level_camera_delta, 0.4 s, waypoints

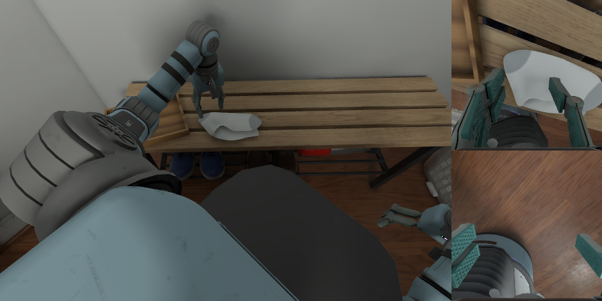R 445 589 90, 0 100 0, 72 0 -69, 120. L -55 545 478, 0 100 0, 93 0 36, 60. Camera 1079, -1 86 50, 100 1 0

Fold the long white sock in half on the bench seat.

R499500500500500500501 L499504497500493500496
